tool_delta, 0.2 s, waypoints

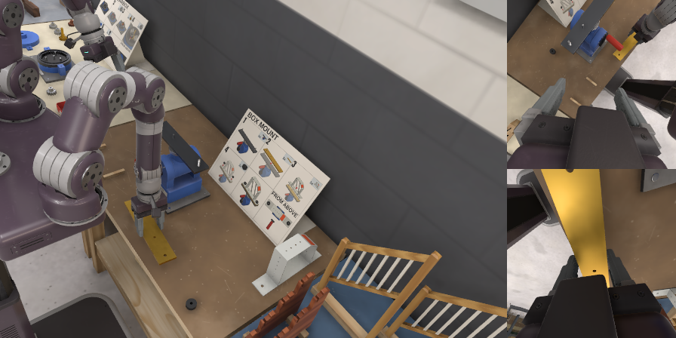R -141 1038 817, 6 99 -14, 83 3 56, 56. L -316 727 1126, 39 90 -17, -39 -1 -92, 94. Base. Camera 1113, 12 67 74, 98 -18 0

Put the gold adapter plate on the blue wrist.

R488496443509496524490 L500500500500500500500 B500500500
